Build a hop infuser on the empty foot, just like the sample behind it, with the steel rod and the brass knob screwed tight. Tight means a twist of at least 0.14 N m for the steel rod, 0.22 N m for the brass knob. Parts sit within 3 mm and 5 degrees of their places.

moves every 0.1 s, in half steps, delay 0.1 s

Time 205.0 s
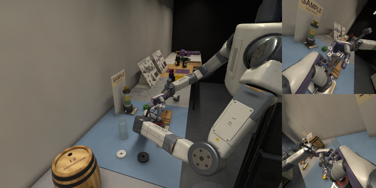C525 R523614439502531405400500498021t515522624i515572625m506544569r490541561l478539555e619580517 L522625438576547545551500414021t515478624i515427625m507456569r490459561l478460554e550595333

Rm500500502r500499503 Lm500500505
Rm500500502r500500502 Li500501500r500500502
Rm500500502r500500501 Lr500500501l500500501
hold
hold
R499494510i500501500 L493492496i500499500
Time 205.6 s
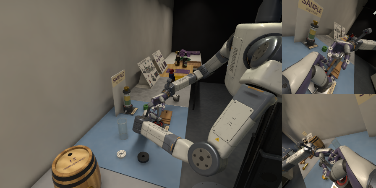C525 R523614439502531405400500498021t515522625i515571625m506544574r490540566l478539559e619580517 L521625438576547545551500414021t515478624i515428626m507456574r490460566l479461560e550595333

R500490521t500499500i500502500 L484486491t500502500i500498500
R498486530500502500500 L472480487
R497488534t500497500i500502500 L467480483498500499500t501503500i500498500
R496488541 L464482475497496500500i500498500
R498490546503500500500t500497500i500503500 L468490467497492503500t500503500i500497500
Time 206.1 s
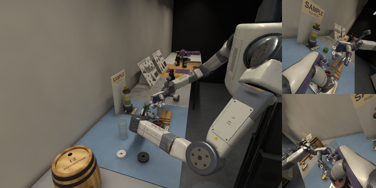C525 R522611446501531405400500499024t515520625i515574625m506544574r490540566l478539559e621578520 L516621434576548545551500414024t515480624i515426626m507456574r490460566l479461560e546593332

R500494550508502499500 L471496460495486506500
R497496553513504500500t501497500i500503500 L474498454494480508500t500503500i500497500
R494498553516504500500 L476498451494476508500
R493500554517504499500t500497500i500503500 L479498448494476508500t500503500i500497500
R492502556517504499500e499466523 L479498448492476509500
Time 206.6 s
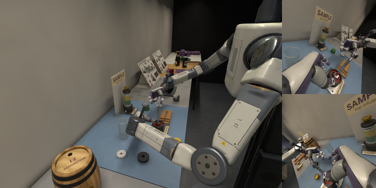C525 R521610459499540408400500502029t515516625i515577625m506544574r490540566l478539559e623572525 L508620424565554554564499423030t515484624i515422626m507456574r490460566l479461560e550591319

R490504558516504500500t500497500i500503500 L477498449492476509500t500503500i500497500
R489504556516504500500 L476500451492476506500
R489504553517504499500t500497500i500503500 L476500451492478506500t500503500i500497500
R486504554518504500500 L475498452492478509500
R487508552517504499500t500497500i500502500 L474498454492478509500t500502500i500498500
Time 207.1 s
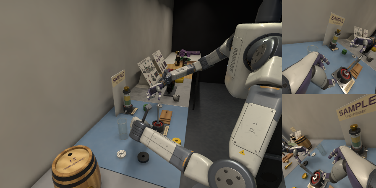C525 R518612474496553415400500505035t515513625i515581625m506544574r490540566l478539559e622565528 L502620411549562561579499438035t515488624i515418626m507456574r490460566l479461560e555587306

R486510551517504499500 L468504454490478505500
R485512548517504499500i500501500 L460512458490480505500t500502500i500499500
R483516548517504499500i500501500 L454520461490480505500
R480520551517504499500t500499500i500502500 L450522463490480505500t500502500i500499500e496488489
R480524551517502499500 L448526466489480504500i500499500
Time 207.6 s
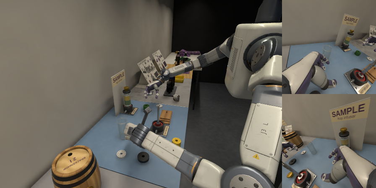C525 R514615487493565424400500509038t515510625i515583625m506544574r490540566l478539559e619563529 L492623400533570564589499454039t515490624i515417626m507456574r490460566l479461560e556584301

R483524548517502499500t500498500 L446528467490480505500i500498500
R484528544517504499500i500501500 L450532473490480505500t500501500
R485530540517504499500e482494500 L451532474490480505500
R483530535514504499500 L457534479490482505500
R483530530511504499500 L460536485492484503500
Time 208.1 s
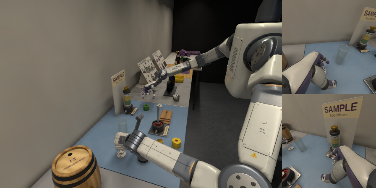C525 R509623499492575435401500511041t515509625i515585625m506544574r490540566l478539559e615562529 L478631392520576562596499471041t515491624i515415626m507456574r490460566l479461560e555585303

R486534522510502498500 L465536489493486502500
R489534517507502498500 L470532495493490502500
R492528512506502500500 L479528497494492500500
R497520510 L484522497496492502500
R498510506 L493512499
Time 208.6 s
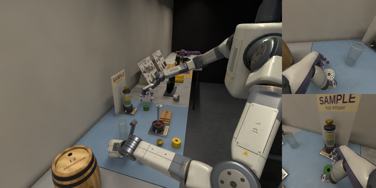C525 R506631504492579440401500513041t515508625i515585625m506544574r490540566l478539559e611565526 L470639390513580559598499480041t515491624i515415626m507456574r490460566l479461560e554587308

hold
hold
L498500499t500499500
L498504499t500495500i500505500m500500499r500500499l500499499
L498510499t500499500i500500499m499500500r500500501l500499500
